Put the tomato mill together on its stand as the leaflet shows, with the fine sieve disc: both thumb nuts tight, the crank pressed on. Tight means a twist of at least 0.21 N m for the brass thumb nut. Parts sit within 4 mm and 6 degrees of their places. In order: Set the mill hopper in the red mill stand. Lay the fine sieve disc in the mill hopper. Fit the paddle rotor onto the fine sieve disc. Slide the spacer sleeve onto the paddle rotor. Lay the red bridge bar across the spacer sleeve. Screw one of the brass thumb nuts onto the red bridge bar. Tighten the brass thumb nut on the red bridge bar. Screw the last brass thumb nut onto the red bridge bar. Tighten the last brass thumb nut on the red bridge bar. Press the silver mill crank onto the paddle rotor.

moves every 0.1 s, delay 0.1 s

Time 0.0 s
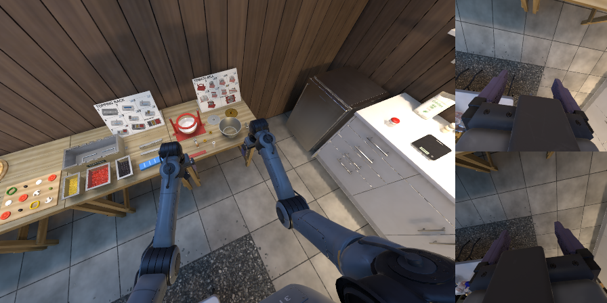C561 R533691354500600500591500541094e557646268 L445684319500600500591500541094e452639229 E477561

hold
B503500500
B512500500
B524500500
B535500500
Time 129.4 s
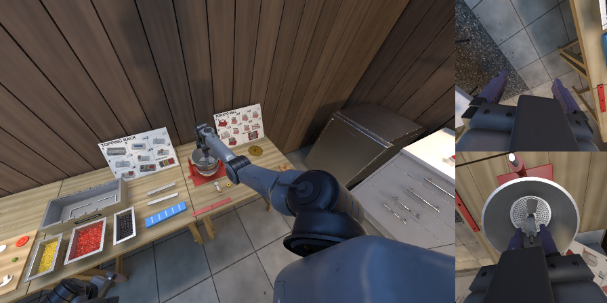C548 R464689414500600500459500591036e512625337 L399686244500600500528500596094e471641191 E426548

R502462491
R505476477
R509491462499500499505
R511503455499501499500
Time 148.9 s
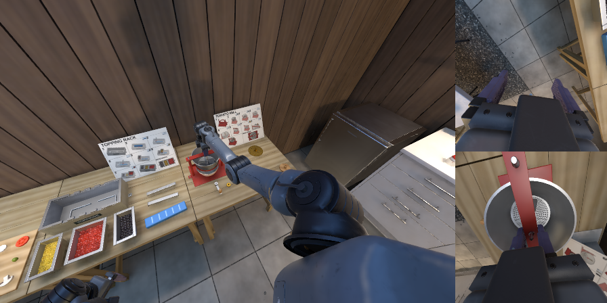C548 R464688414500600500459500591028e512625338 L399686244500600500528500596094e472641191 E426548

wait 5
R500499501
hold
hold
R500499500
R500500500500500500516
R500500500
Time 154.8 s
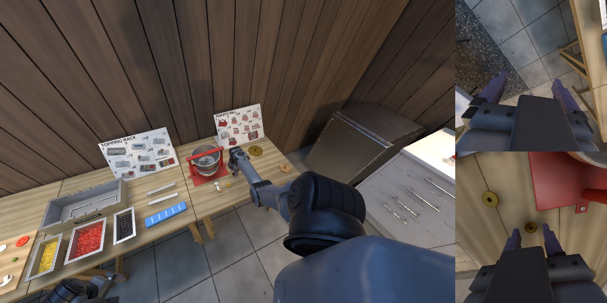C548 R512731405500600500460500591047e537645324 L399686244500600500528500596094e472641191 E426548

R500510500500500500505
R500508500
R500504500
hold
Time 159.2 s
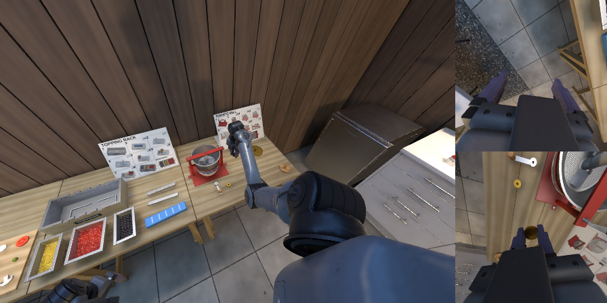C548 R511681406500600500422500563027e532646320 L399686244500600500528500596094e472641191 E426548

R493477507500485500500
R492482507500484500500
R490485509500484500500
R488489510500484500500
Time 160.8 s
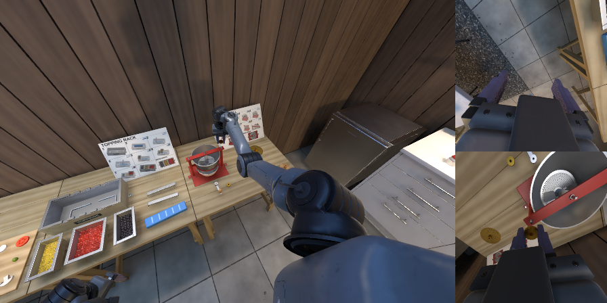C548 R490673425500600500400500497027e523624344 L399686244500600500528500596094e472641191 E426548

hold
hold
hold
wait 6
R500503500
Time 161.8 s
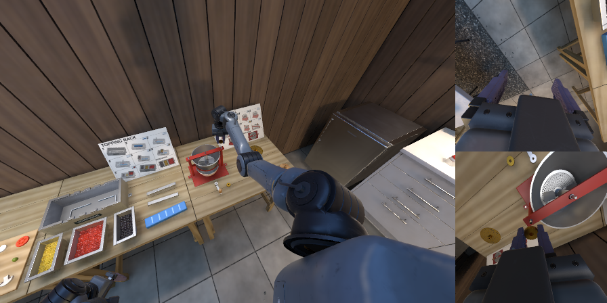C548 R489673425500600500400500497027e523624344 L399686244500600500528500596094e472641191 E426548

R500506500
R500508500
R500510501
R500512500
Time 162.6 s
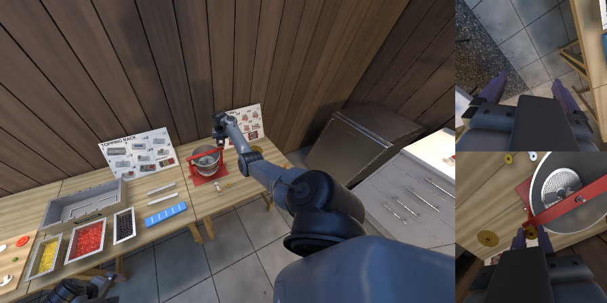C548 R489680425500600500400500497027e525624344 L399686244500600500528500596094e472641191 E426548

R500504500
R500503500
R500503500
hold
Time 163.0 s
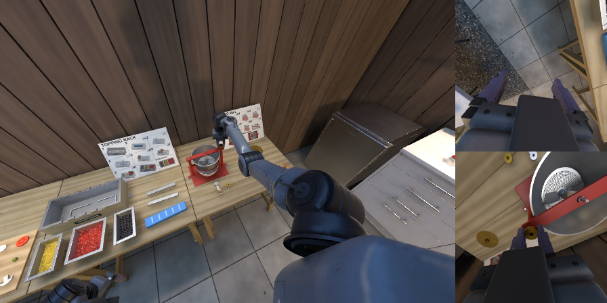C548 R489682425500600500400500497027e525624345 L399686244500600500528500596094e472641191 E426548

hold
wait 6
R500501500
R500502500
hold
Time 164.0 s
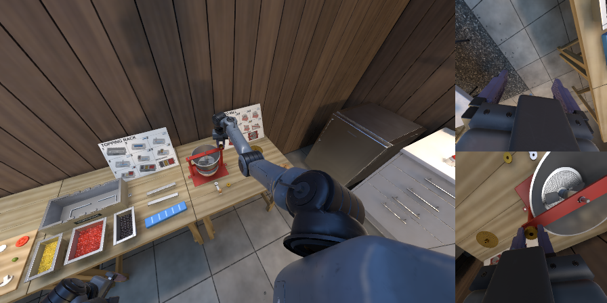C548 R489683425500600500400500497027e525624345 L399686244500600500528500596094e472641191 E426548

R500501500
hold
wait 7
R500501500
R500502500
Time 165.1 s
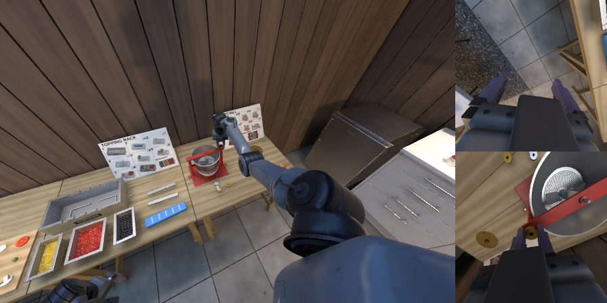C548 R489683425500600500400500497027e525624345 L399686244500600500528500596094e472641191 E426548

R500502501
R500502501
hold
hold
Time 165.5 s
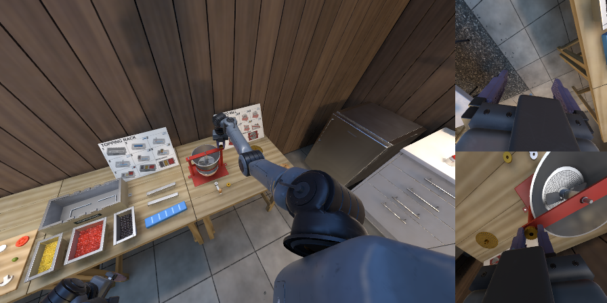C548 R490684425500600500400500497027e525623345 L399686244500600500528500596094e472641191 E426548

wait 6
R499501500
hold
R499502501
hold
hold
hold
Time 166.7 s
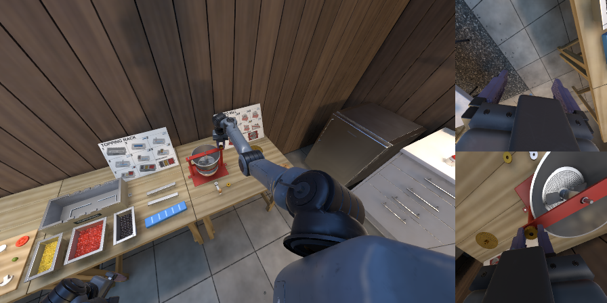C548 R489684425500600500400500497027e525623345 L399686244500600500528500596094e472641191 E426548

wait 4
R499502500501511500500
R499502500501524500500
R499502501500536500500
R499502501500547500500
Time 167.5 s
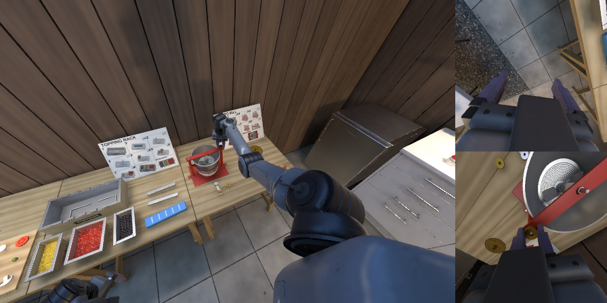C548 R489684425500600500402500522027e525624344 L399686244500600500528500596094e472641191 E426548

R499502501500552500500
R499502501500552500500
R499501501501552500500
R499501501501552500500
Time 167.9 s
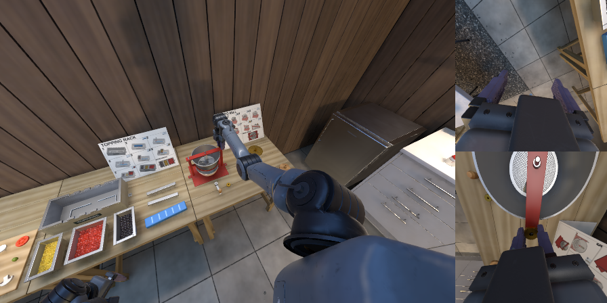C548 R489684425500600500446500584027e523626342 L399686244500600500528500596094e472641191 E426548

R499501500500552500500
R499501500500553500500
R499501500500553500500e489492502
R499501500500552500500
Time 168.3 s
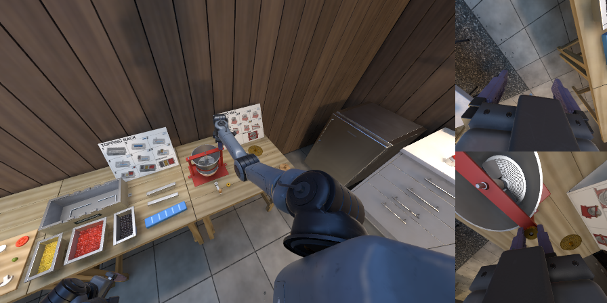C548 R489685425500600500522500597027e521626341 L399686244500600500528500596094e472641191 E426548

R499501500500552500500
R499501501500552500500
R499502501500552500500
R499502500501553500500
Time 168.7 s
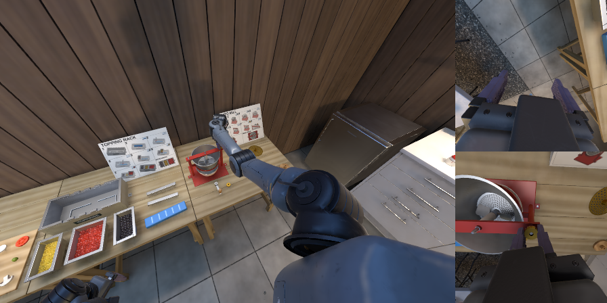C548 R489685425500600500585500552027e516621343 L399686244500600500528500596094e472641191 E426548

R499502500501553500500
R499502500500552500500
R499501500500552500500
R499501500500553500500
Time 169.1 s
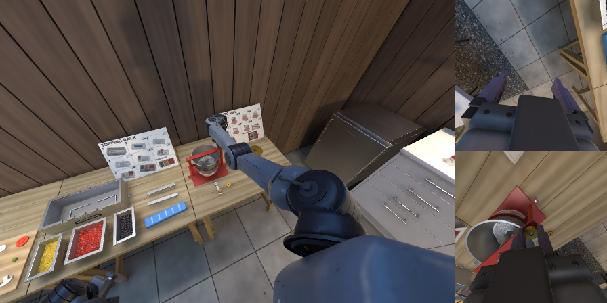C548 R489685425500600500597500475027e511613346 L399686244500600500528500596094e472641191 E426548

R499501500500552500500
R499501501500552500500
R499501501500552500500
R499501500501552500500
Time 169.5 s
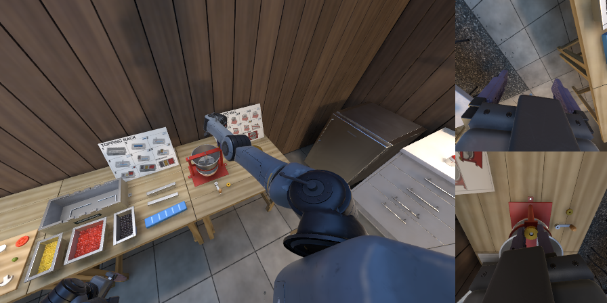C548 R489685426500600499549499413027e509605349 L399686244500600500528500596094e472641191 E426548

R499501500501553500500e500496502
R499501500500551500500e500499501
R499501500500541500500
R499501501501529500500
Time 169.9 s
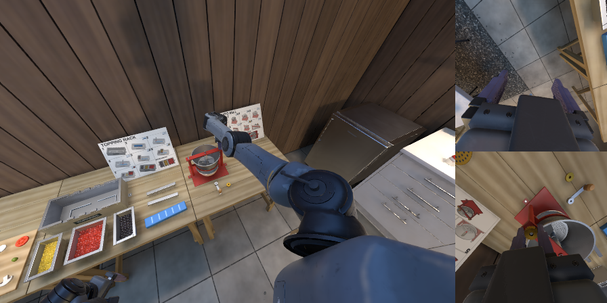C548 R490684425500600500475500403027e509602351 L399686244500600500528500596094e472641191 E426548

R499501500501516500500
hold
R499501500500501500500
hold
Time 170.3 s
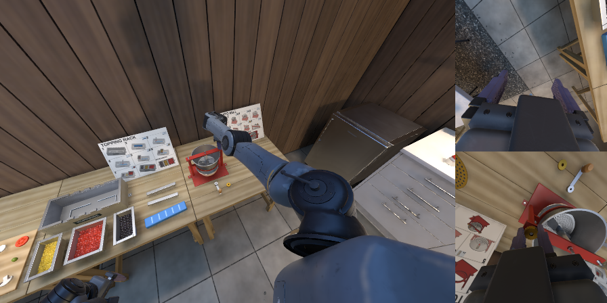C548 R490684425500600500456500410027e509601351 L399686244500600500528500596094e471641191 E426548

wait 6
R499501500500500500514
R499501500500500500511
hold
hold
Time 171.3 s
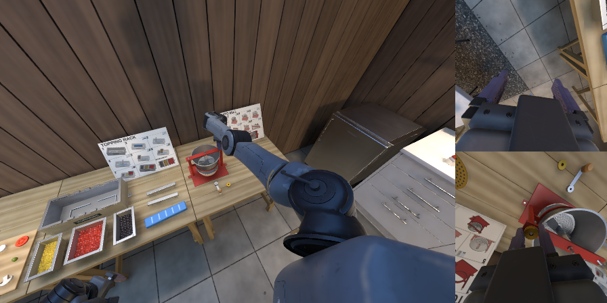C548 R489684426500600500456500410038e509601351 L399686244500600500528500596094e471641191 E426548

hold
hold
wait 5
R501501500
hold
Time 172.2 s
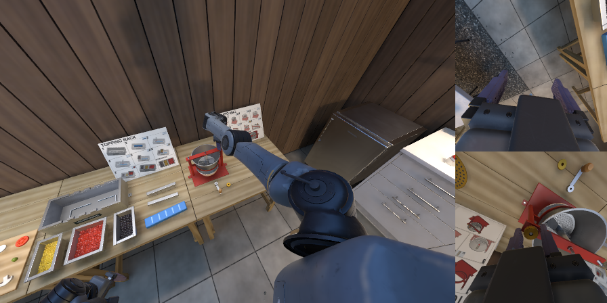C548 R489685425500600500456500410038e509601351 L399686244500600500528500596094e472641191 E426548

R500500500
hold
R500500500500499500500
R500500500500490500500
R500500500500479500500
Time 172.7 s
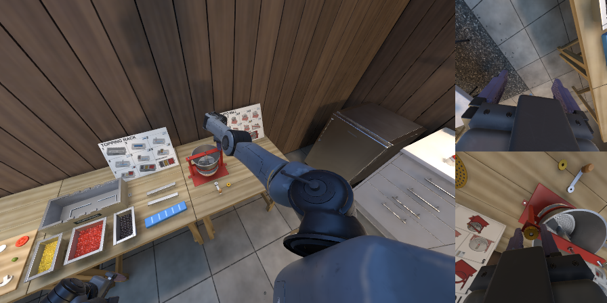C548 R489685425500600500462500407038e509601351 L399686244500600500528500596094e472641191 E426548

R500500500500466500500
R500500500500455500500
R500500499500451500500
R500500499500450500500e502517492
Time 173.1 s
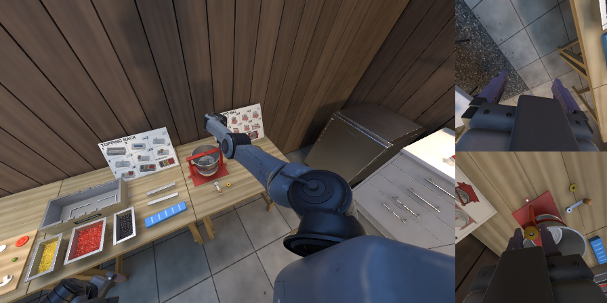C548 R489685426500600500515500401038e509603350 L399686244500600500528500596094e472641191 E426548

R500501500500450500500
R500501500500450500500
R500500500500449500500
R500500500499450500500
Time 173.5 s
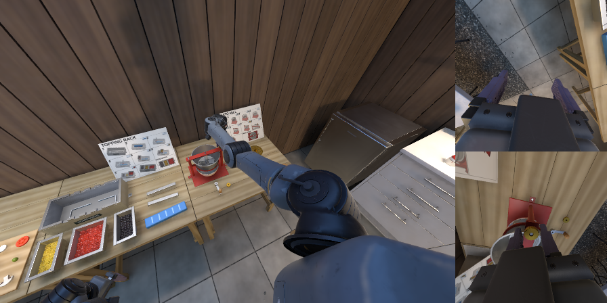C548 R489685425500600500580500440038e510611346 L399686244500600500528500596094e472641191 E426548

R500500500499450500500
R500500501500450501500
R500500500500450501500
R501500499500450500500
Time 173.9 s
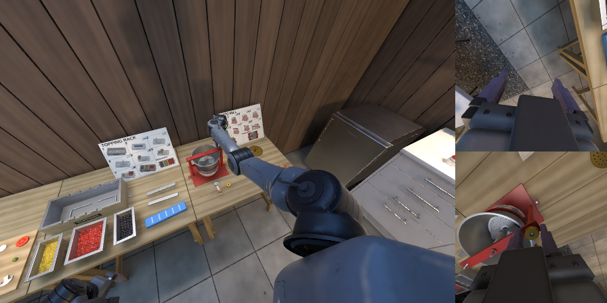C548 R489685425500600500599500514038e514619344 L399686244500600500528500596094e472641191 E426548

R500500500500450500500
R500501500500451501500
R500501500500451501500
R500500500500450500500
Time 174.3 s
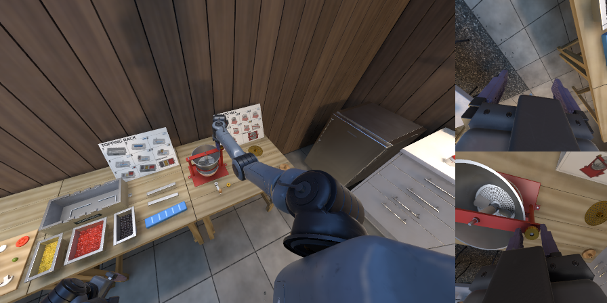C548 R489685425500600500561500579038e519625341 L399686244500600500528500596094e472641191 E426548

R500500501500450500500
R501500501500450501500
R500500500500451501500
R500500500500451500500
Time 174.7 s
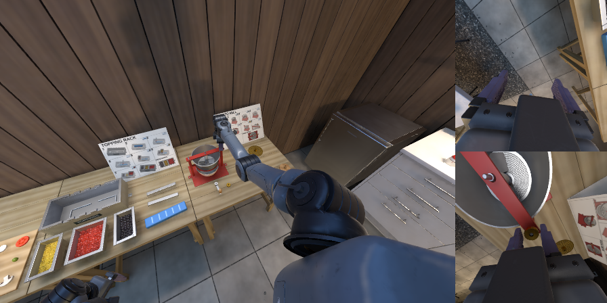C548 R489685425500600500478500598038e523627341 L399686244500600500528500596094e472641191 E426548

R500500500500450500500
R500500500500450501500
R500500500500450501500e503497505
R500500500500450500500
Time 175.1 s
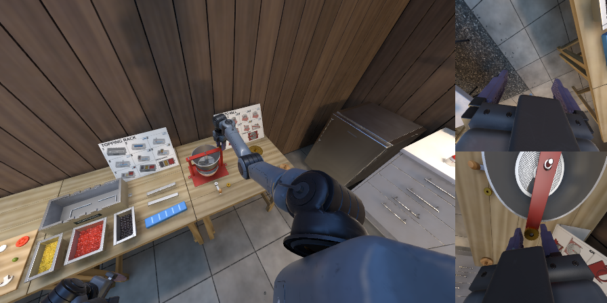C548 R490685425500600500421500562038e525625343 L399686244500600500528500596094e472641191 E426548

R499500500500450500500
R500499501500451500500
R500499501500451501500
R500500500499451501500e504487510
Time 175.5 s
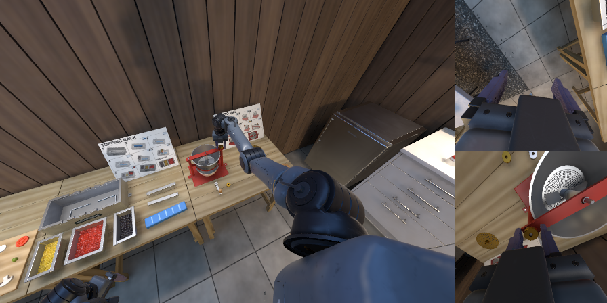C548 R489685425501600500401501489038e526621347 L399686244500600500528500596094e472641191 E426548

R500500500499460500500
R499500499500471500500
R500499500500484500500
hold
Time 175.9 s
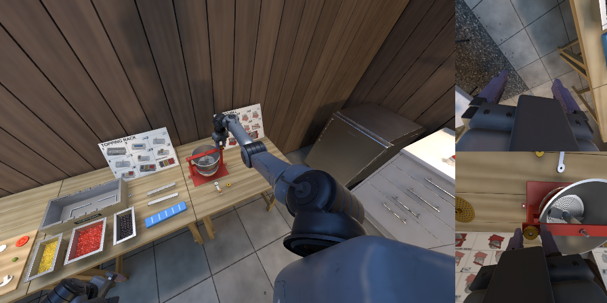C548 R489685425500600500421500438038e528616351 L399686244500600500528500596094e472641191 E426548

hold
R500500500500501500494
hold
hold
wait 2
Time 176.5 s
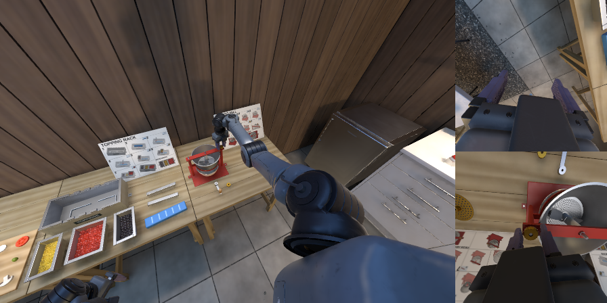C548 R489685425500600500422500437033e528616351 L399686244500600500528500596094e472641191 E426548

R500500500500500500494
hold
R499500500500500501494
hold
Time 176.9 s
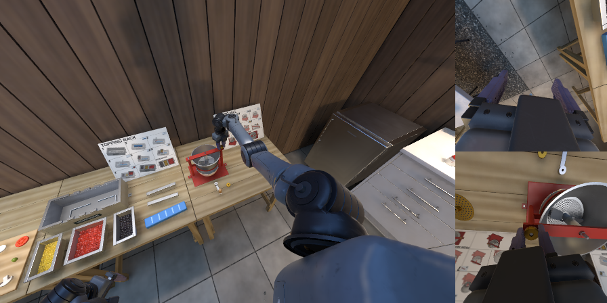C548 R490685425501600500422500437029e528616351 L399686244500600500528500596094e472641191 E426548

R499500500500500500494
hold
hold
R499500500500511500500
R499500500500524500500
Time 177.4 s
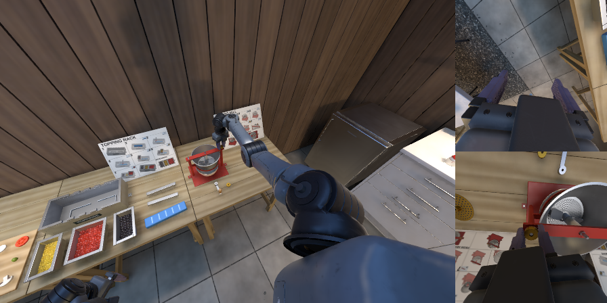C548 R490685425500600500422500437029e528616351 L399686244500600500528500596094e472641191 E426548

R499500500500537500500
R499500500500547500500
R499500500501551500500
R499500500501552500500
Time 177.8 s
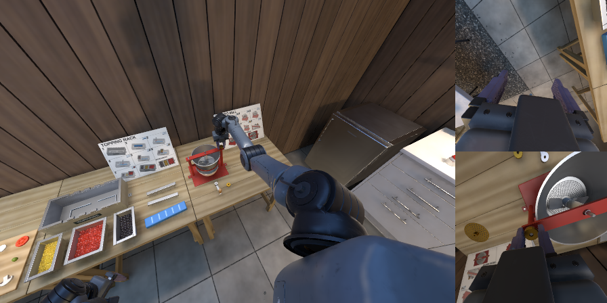C548 R490685425500600500401500486029e527620348 L399686244500600500528500596094e472641191 E426548

R499500500500553500500
R499500500500553500500
R499500500500552500500
R500500500500552500500
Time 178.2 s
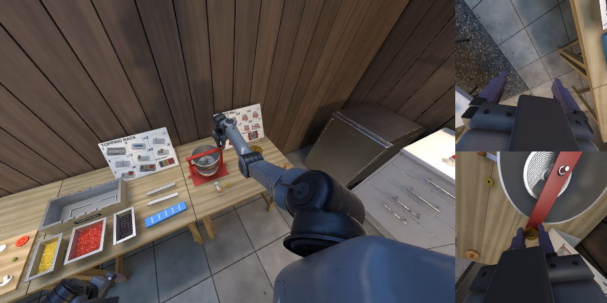C548 R489685425500600500421500561029e525625343 L399686244500600500528500596094e472641191 E426548

R500500500500553500500
R500500500500553501500
R500500500500553501500
R500500500500552500500
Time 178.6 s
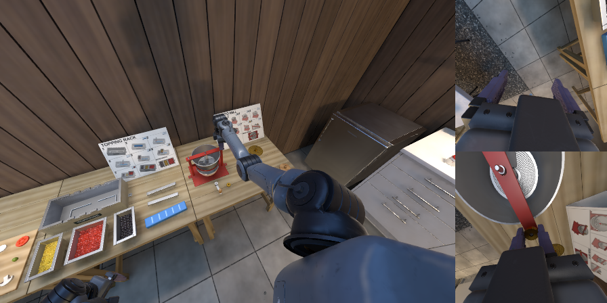C548 R489685425500600500489500599029e523627341 L399686244500600500528500596094e472641191 E426548

R500500500500552500500e490494501
R500500500500552500500
R500500500500552500500
R500500499500552500500
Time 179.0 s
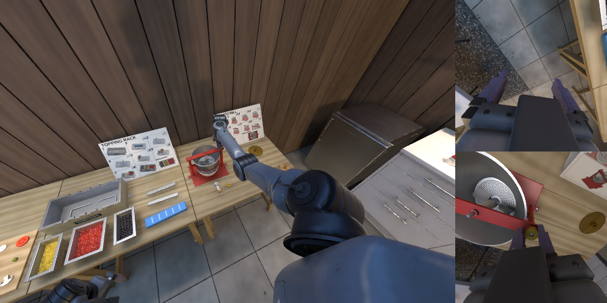C548 R489685425500600500564500577029e519625341 L399686244500600500528500596094e472641191 E426548

R500500499500552500500
R500500499500552500500
R500500499500551500500
R500500499500551500500
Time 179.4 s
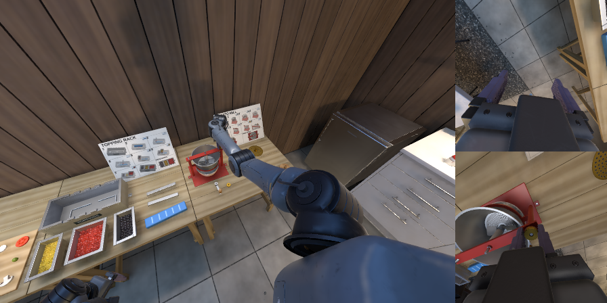C548 R489685425500600500600500507029e515620343 L399686244500600500528500596094e472641191 E426548

R500500500500552501500
R500500500499552501500
R499500499499551500500
R499500499500551500500
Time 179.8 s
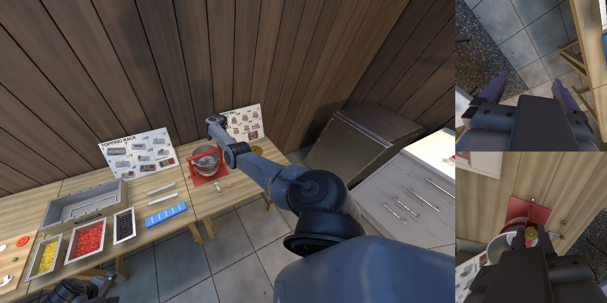C548 R490685426500600500574500433029e510611347 L399686244500600500528500596094e472641191 E426548

R499499499500551500500
R499499500500552500500
R499499500500552500500
R499499500500550500500
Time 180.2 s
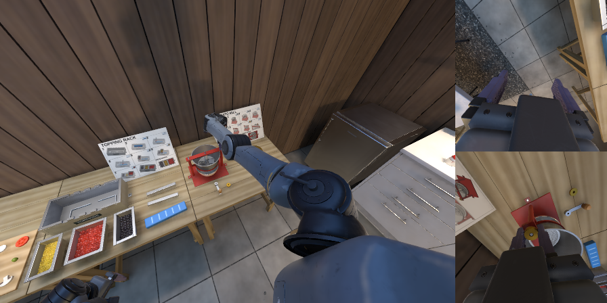C548 R490685425500600500503500400029e509603350 L399686244500600500528500596094e472641191 E426548

R499499500500540501500e500502499
R499499500500528501500
R499499500500516500500
hold
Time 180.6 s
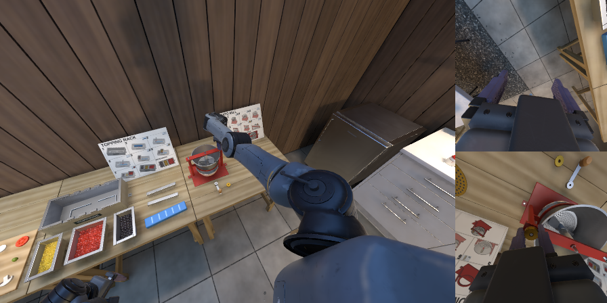C548 R490685425500600500445500417029e509602351 L399686244500600500528500596094e472641191 E426548

hold
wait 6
R499499500500499500515
R499499500500499500509
hold
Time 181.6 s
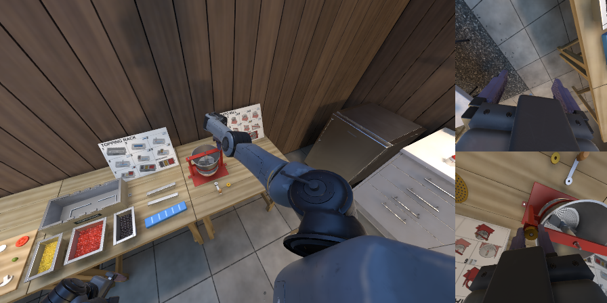C548 R490685425500600500441500419029e509602351 L399686244500600500528500596094e472641191 E426548

hold
hold
R501500500
hold
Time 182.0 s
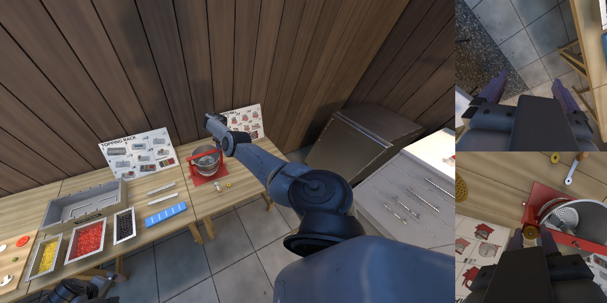C548 R489685425500600500441500419038e509602351 L399686244500600500528500596094e472641191 E426548

hold
R500500500500489500500
R500500500500477500500
R500500500500464500500e500511495
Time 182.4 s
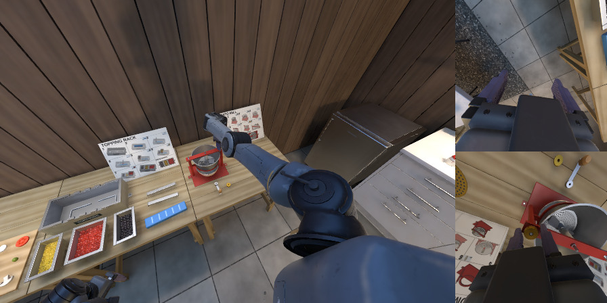C548 R489685425500600500452500413038e509602350 L399686244500600500528500596094e472641191 E426548

R500500500500454500500
R499501499500450500500
R500501500500449500500
R501500501500449500500
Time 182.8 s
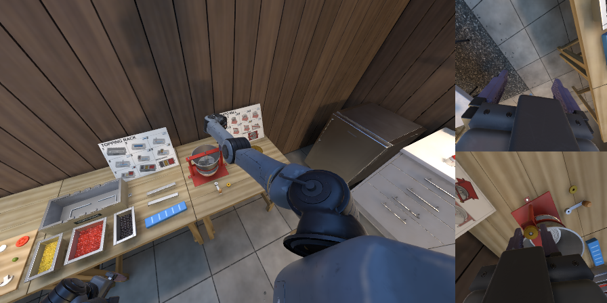C548 R489685425500600500520500402038e509607348 L399686244500600500528500596094e472641191 E426548

R500500500500449500500
R499500500500449500500
R500501500500449500500
R501500500500449500500
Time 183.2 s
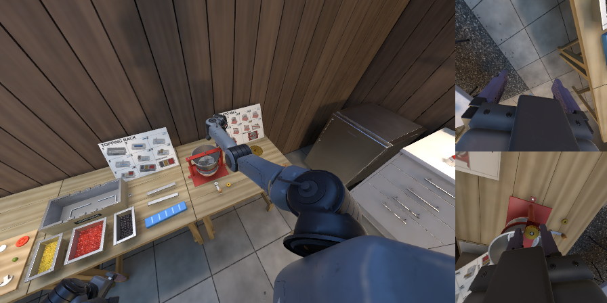C548 R489685425500600500589500454038e513617344 L399686244500600500528500596094e472641191 E426548

R501500500500449500500
R500500500499450500500
R500500500499450500500
R500500500500450501500
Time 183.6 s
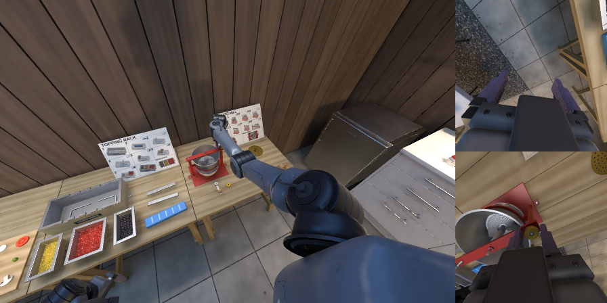C548 R489685425501600500598499521038e517622343 L399686244500600500528500596094e472641191 E426548

R500501500500449501500
R500501500500449500500
R500499501500450500500
R500499500500450501500
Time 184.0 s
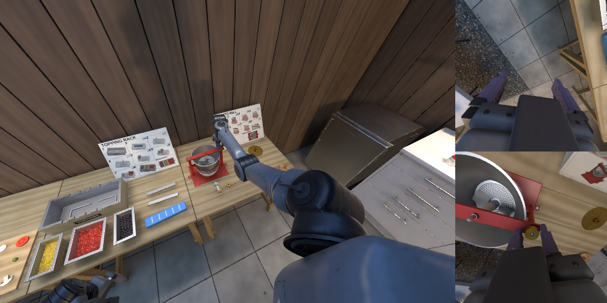C548 R489685425501600500553500585038e521626341 L399686244500600500528500596094e472641191 E426548

R500500500500450501500
R500501500500449500500
R500500500500449500500
R500500500500450500500
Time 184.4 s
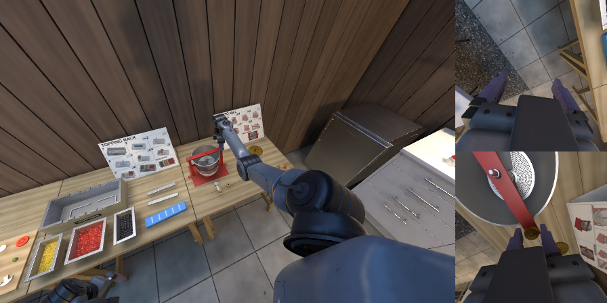C548 R489685425500600500477500597038e524626342 L399686244500600500528500596094e472641191 E426548

R500500500500450500500
R500500501500449501500
R500500501499449501500
R500499500499450500500
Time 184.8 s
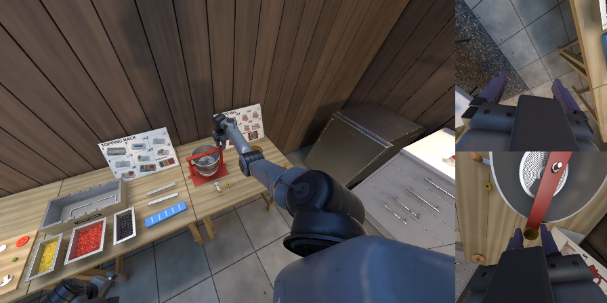C548 R489685425500600500415500552038e526624345 L399686244500600500528500596094e472641191 E426548

R500499500500450500500e504489510
R500500500500450500500
R500501499500451500500
R500499500500460501500
